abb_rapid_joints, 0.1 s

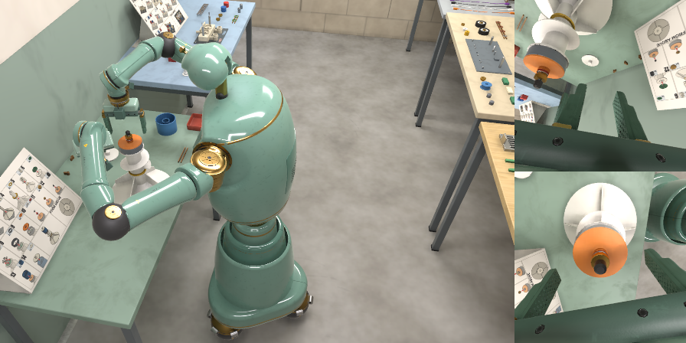R joints 122 12 -93 93 146 -110 13, 462 0 1040, 0 0 -100, -98 -22 0, 110. L joints 113 62 -83 122 120 -74 29, 493 162 1073, 37 -52 -77, 81 58 0, 36. Torso joints 250. Base. Camera -220 1119 1992, 13 -72 -69, -98 -19 0
T_ROB_R: MoveAbsJ [122.0,12.3,-92.8,92.6,145.8,-110.2,12.8], vmax, fine, tool0;
T_ROB_R: g_MoveTo 109.7;
T_ROB_L: MoveAbsJ [113.4,62.1,-82.6,122.3,119.6,-73.9,29.0], vmax, fine, tool0;
T_ROB_L: g_MoveTo 36.1;
Set_torso [250.2];
Set_base [0.0,0.0,0.0];

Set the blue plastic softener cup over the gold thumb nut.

T_ROB_R: MoveAbsJ [124.6,13.0,-93.5,92.2,148.5,-110.6,15.8], vmax, fine, tool0;
T_ROB_L: MoveAbsJ [113.5,62.0,-82.7,122.3,119.6,-73.9,29.1], vmax, fine, tool0;
Set_base [0.1,0.0,0.0];
